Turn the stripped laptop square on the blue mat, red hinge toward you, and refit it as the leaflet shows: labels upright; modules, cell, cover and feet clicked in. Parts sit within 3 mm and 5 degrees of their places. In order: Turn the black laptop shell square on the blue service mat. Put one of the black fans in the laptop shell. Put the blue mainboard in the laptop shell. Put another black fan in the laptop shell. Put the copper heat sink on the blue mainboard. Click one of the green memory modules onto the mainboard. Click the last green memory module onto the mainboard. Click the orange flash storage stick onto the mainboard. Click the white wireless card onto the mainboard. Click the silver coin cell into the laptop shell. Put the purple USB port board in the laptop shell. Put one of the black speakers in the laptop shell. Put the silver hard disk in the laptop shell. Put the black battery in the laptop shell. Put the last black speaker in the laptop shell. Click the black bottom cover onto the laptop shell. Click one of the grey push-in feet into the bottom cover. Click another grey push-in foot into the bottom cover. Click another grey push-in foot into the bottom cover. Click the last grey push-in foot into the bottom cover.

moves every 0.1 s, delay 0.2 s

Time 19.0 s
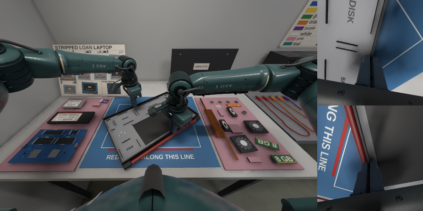C542 R512593316500600500446500584004e587529307 L467594357500600499446501584003e417520303 E498541

R478498486500524500500 L524498514501524499500
R478498488500523500500 L524498511500524500500
R480498491500520501500 L522498508500521500500
R485498495500515501500 L517498505501516500500
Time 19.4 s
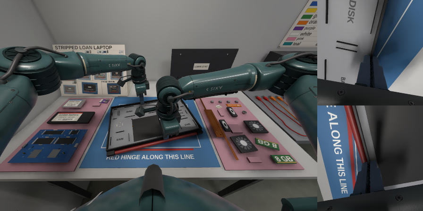C542 R504593309500600500480500598004e579528310 L476594364500600499480501598003e428525307 E498541

R491498497500509500500 L510498503501509500500
R496498499 L505498501
hold
hold
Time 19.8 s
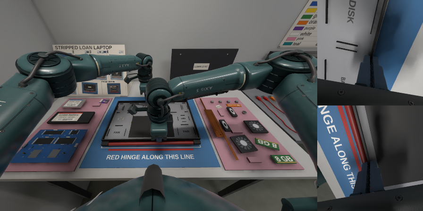C542 R498593307500600499500501600004e573527312 L482595366500600499499501600003e436527309 E498541

hold
R499499500 L500499499
R499500500 L500500499
R499501500 L499501500
R499501501 L500501500
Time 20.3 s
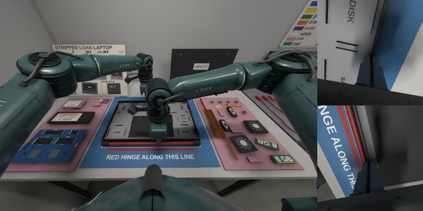C542 R498593307500600499500501600004e572527312 L482595366500600499499501600003e436528309 E498541

R500502500 L500502500
R500502500 L500502499
R500501500 L500501499
R500500500
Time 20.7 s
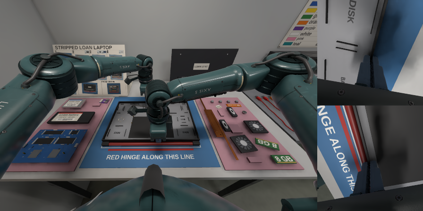C542 R498595307500600499500501600004e572528312 L482596366500600499499501600003e436528309 E498541

R500499500500500500500
hold
hold
R500500500500500500515 L501501499500500500515
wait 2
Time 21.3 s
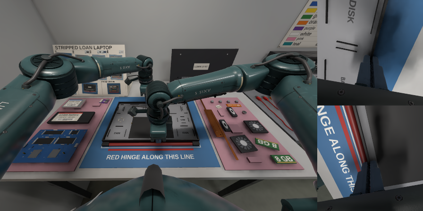C542 R498595307500600499500501600004e572529312 L482597366500600499499501600003e436529309 E498541

hold
L499500500
hold
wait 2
R502487499500501500500 L498485499
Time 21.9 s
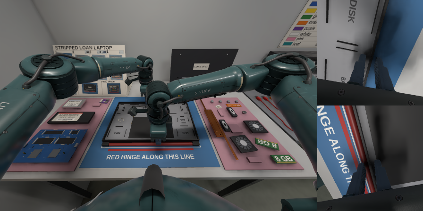C542 R498595307500600499500501600019e572529312 L482597366500600499499501600018e436529309 E498541

R506474499500503500508 L493472497
R523473499500511500500 L478470490
R541482499500520500515 L461479481499500500503
R553492499500527500500e554493477 L448487476
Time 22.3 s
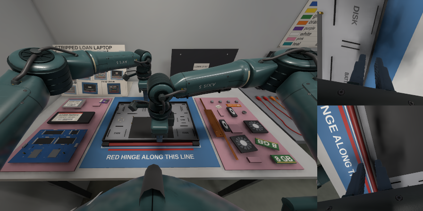C541 R502587307500600499507501600027e577525310 L478588364500600500499500600018e431523308 E498541

R559499497500530500510e558498470 L443493473500500500504
R562502497500531500500e559504463 L440497472
R562502497500531499510e556507458 L440497472e447493468
R562502498500530499500e552509453 L441497472499500500500e451496465
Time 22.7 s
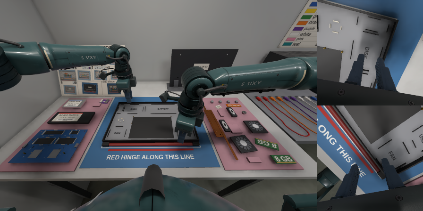C542 R523586306499600500542501591045e595524302 L458584355500600500499500600023e412519301 E498541

R563502498500531499510 L440497471499500500504e453500462
R562502498500531499500 L440497471e456504459
R562502498499531499510 L440497472e461507458
R562503498499531500500 L441497472e465510457
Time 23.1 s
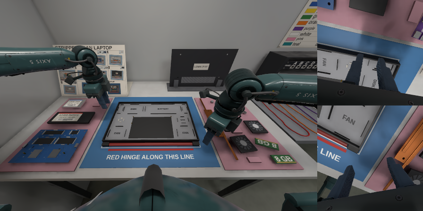C542 R553586305499600500581501558064e622529275 L430583341500600500499500600027e386518282 E498541

R559503498500529500504 L444498474499500500503e470512458
R546502498500522499500 L455498479
R532501499500516498500 L468499485
R518501501500509499500 L483500493
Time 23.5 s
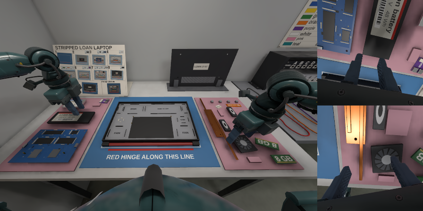C541 R575587304498600500597502525077e631535256 L409581331501600500499500600030e375521268 E498541

L493500497
R502500500 L498500500500500501500
hold
hold
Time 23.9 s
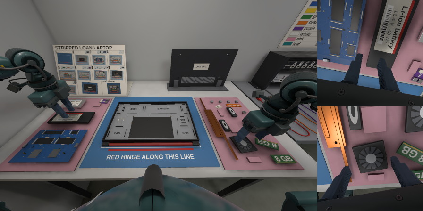C542 R581587304499600500599501514077e632538249 L403581328501600499499501600030e371524261 E498541

hold
R500509501
R501518502
R501520502
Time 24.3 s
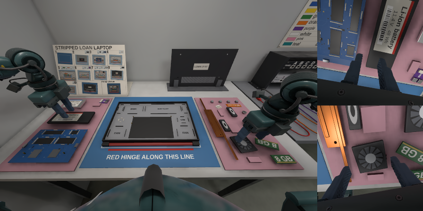C542 R581588304499600500599501514077e632538249 L403581329500600499499501600030e371524261 E498541

R501516501
R500509500
hold
hold
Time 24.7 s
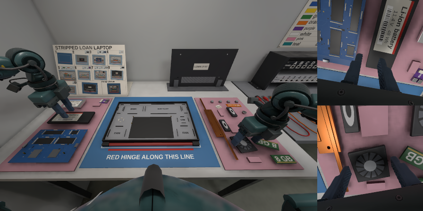C542 R581595305499600500599501514077e632539249 L403581329500600499499501600030e371524261 E498541

R500500500
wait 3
R500500500500500499460
R500501500500500499460
R500501500500500500460
R500500500500500500490
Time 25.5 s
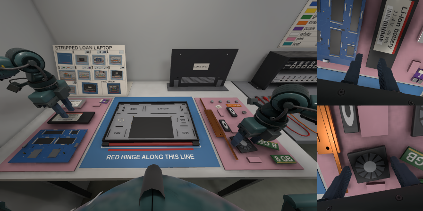C542 R581596305500600500599500514071e632539249 L403581329500600499499501600030e371524261 E498541

R500500500500500500490
R500500500500500500490
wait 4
R497487501 L496504487
R490475501 L490509473500500500503
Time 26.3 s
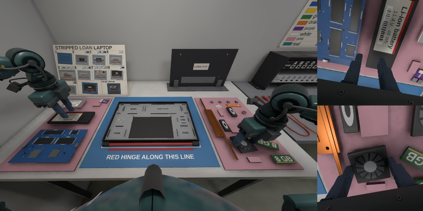C542 R581596305500600500599500514067e632539249 L403581329500600499499501600030e371524261 E498541

R469476503500501501500 L484514460
R448487505 L482516455
R437495507499502501500e478478560 L485514461
R436499506500502502500e471478559 L490510473
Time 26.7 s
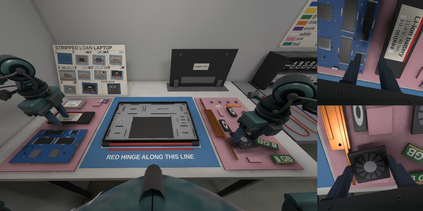C541 R576588305499600501599501513067e631537254 L399585319500600500499500600033e367529252 E498541

R436500507500502502500e465481558 L495505485
R435500507500502502500e459485556 L498502494
R434499507500502502500e451487553
R434499507500503502500e448489547
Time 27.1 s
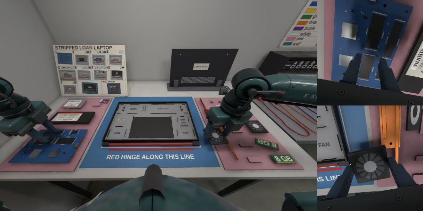C541 R548587308498600500599502511067e619528280 L395589306500600500499500600033e364537238 E498541

R435499507500503503500e446492540
R435500507e444494534
R435500507500502502500
R434499507501502502500
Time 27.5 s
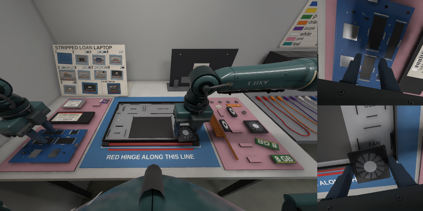C542 R521586311496600499600504507067e597523300 L394589306500600500499500600033e364537238 E498541

R435499508501502502500
R435500508500502502500
R435500508500502502500
R435499508501502502500
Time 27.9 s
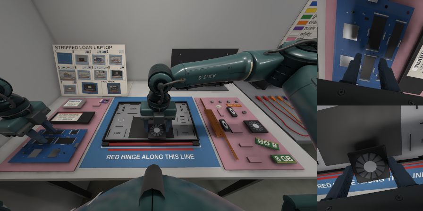C542 R490586313494600499600506504067e564522312 L394589306500600500499500600033e364537238 E498541

R436499507501502503500
R439501507500502503500
R458509506
R479516504501501501500
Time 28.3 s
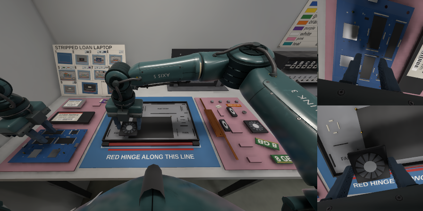C542 R465586316492600499600508502067e545524312 L395589306500600500499500600033e364537238 E498541

R493513503
hold
R500501502
hold
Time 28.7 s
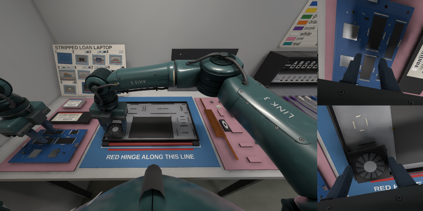C542 R453591317490600499600510500067e533528310 L394589306500600500499500600033e364537238 E498541

hold
hold
R500502500
R501503500
R501506500
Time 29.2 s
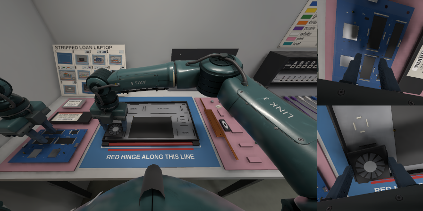C542 R453591317490600499600510500067e533528310 L394589306500600500499500600033e364537238 E498541

R500508500
R500508499
R500505500
R500503500
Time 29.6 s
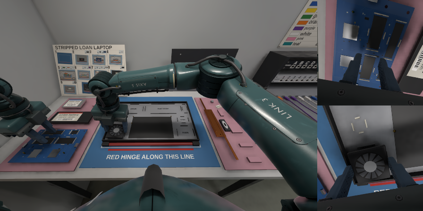C542 R453593317490600499600510500067e533530311 L394589306500600500499500600033e364537238 E498541

hold
R500501500
hold
hold
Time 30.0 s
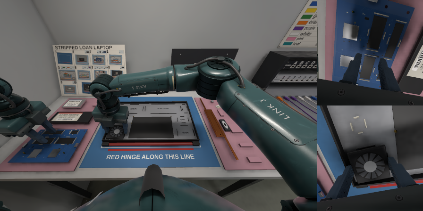C542 R453595317490600499600510500067e533530311 L394589306500600500499500600033e364537238 E498541

R500501500500500500510
R500501500500500500504
R500501500
hold
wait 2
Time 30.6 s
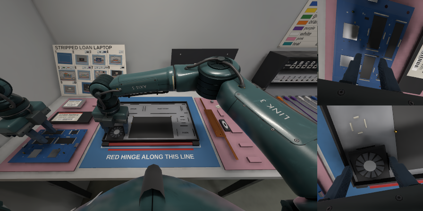C542 R453595317490600499600510500071e533530311 L394589306500600500499500600033e364537238 E498541

hold
R501489500 L499509501
R501478500 L498518502
R500474500 L499519502
R499479500 L500515501
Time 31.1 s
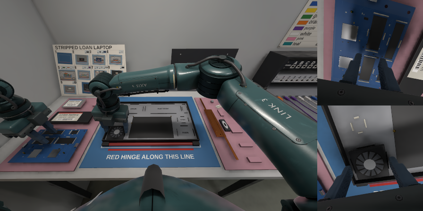C542 R454592317490599500599510500071e533530311 L394591306500600499499501600033e364537238 E498541

R500487500 L500509500
R500495500 L500504500
hold
hold
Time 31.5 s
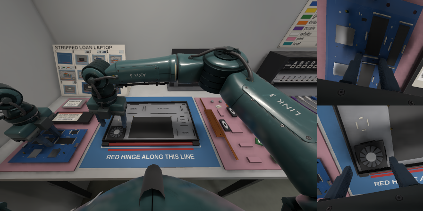C542 R454585317490600499600510500071e534525310 L394597306500600499499501600033e364538239 E498541

hold
L500500500500501500467
hold
hold
hold
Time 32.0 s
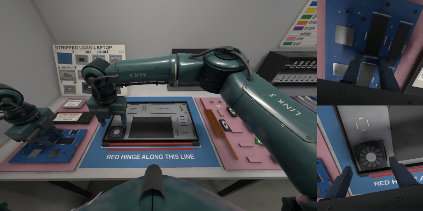C542 R454584317490600499600510500071e534525310 L394597306500600500500500600033e364538239 E498541

hold
hold
hold
hold
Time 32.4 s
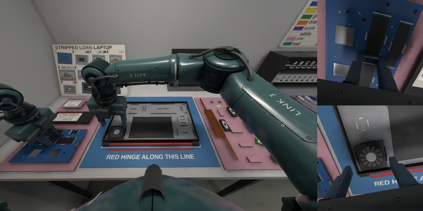C542 R454585317490600499600510500071e534525310 L394597306500600499500501600028e364538239 E498541

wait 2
R515500500 L503486501
R533501501 L509474502
R550501503500501499500 L530476507
R559501503 L549487511
R564501503 L559495513e512473545
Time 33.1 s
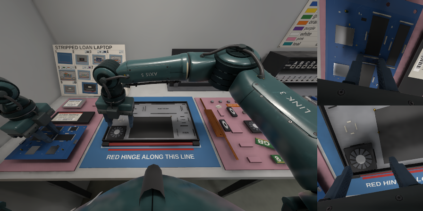C542 R463585318490600500600510500071e540524312 L397590307500600500500500600028e364537240 E498541

R567501503499500499500 L563498514e518471550
R566501502499500498500 L563499514e524474552
R566501502500500498503 L563500513e529479552
R566501503500500498500 L562499513500499499500e535482551
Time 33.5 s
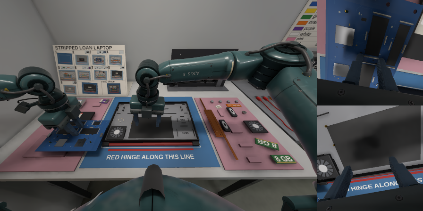C542 R490585319491600500600509499071e566523312 L422589313499600499500501600028e369526258 E498541

R565501503 L562499514e540484549
R565501503499501498500 L562499514e544487546
R566501503 L563499515e549490543
R565501503500500498500 L563499515e551493538
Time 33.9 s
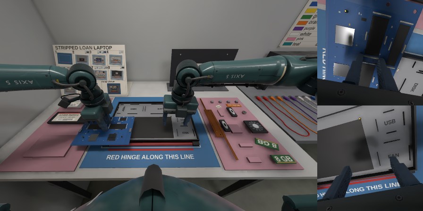C542 R518586320493600500600507499074e592524304 L449589319500600499499501600028e384518280 E498541

R565502503500500498500 L562499515e554497534
R566501503 L562499514e555499529
R565501502500501498500 L558501513e552502523
R565501503 L541508510e538506516
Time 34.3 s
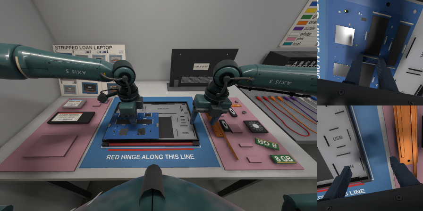C542 R546586322495600500600505498074e613527288 L475588325499600499499501600028e406515297 E498541

R564501503500500498500 L520514506
R564501503500500498500 L506512503
R566501503500501498503 L501506501
R565501503
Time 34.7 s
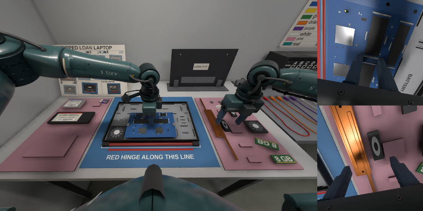C542 R574587323497600501600503498074e626532269 L490593328500600499499501600028e422517304 E498541

R561501502
R549501502500500498500
R533501502
R518500502
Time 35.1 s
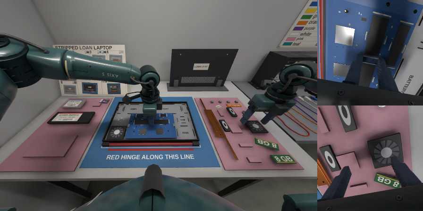C542 R603587324498600501600502497077e631537254 L490593328500600499499501600028e422518305 E498541

R507500501
R501500500
hold
hold
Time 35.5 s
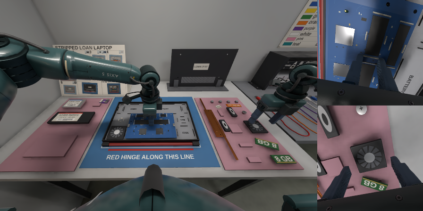C542 R608588324499600501600501497077e632538253 L490593328500600499499501600028e422518304 E498541

L500501501
L500502501
L501505501
L501507500
L500507500
L500505500
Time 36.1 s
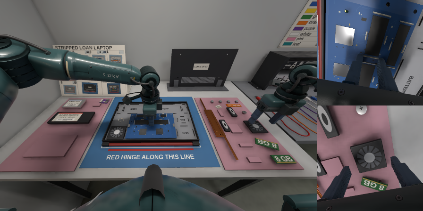C542 R608588324499600501600501497077e632538253 L490595329500600499499501600028e423519305 E498541

L500503500500500501500
L500502500
hold
hold
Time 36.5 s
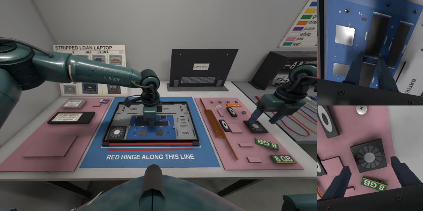C542 R608588324499600501600501497077e632538253 L490597329500600499500501600028e423520305 E498541

hold
L500500500500500499510
L500500500500500499505
L500500500500500500500
hold
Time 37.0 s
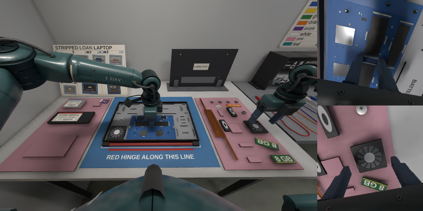C542 R608588324499600501600501497077e632538253 L490597329500600499500501600032e423520305 E498541

hold
hold
hold
R500502501500499500500 L500487500
R500505503500498500500 L500475500
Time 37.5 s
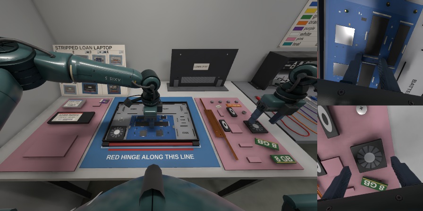C542 R608588324499600501600501497077e632538253 L490597329499600499500501600033e423520305 E498541

R500509503500498500500 L500472500
R500513502500498500500 L499477500
R500515501 L500486500
R500515501 L500495500
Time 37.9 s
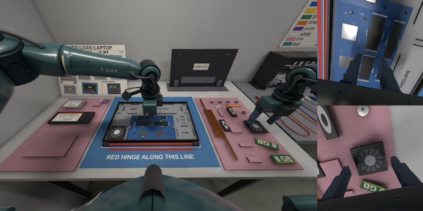C542 R608590325499600501600501499077e631538253 L490588329500600499500501600033e422516304 E498541

R500510500
R500504500
hold
hold
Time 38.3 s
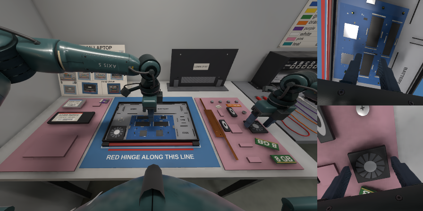C542 R608595325499600501600501500077e631538254 L490586329500600499500501600033e422515303 E498541

hold
R500501500500500500460
R500501500500500500460
R500500500500500500460
R500500500500500500490
R500500500500500500490
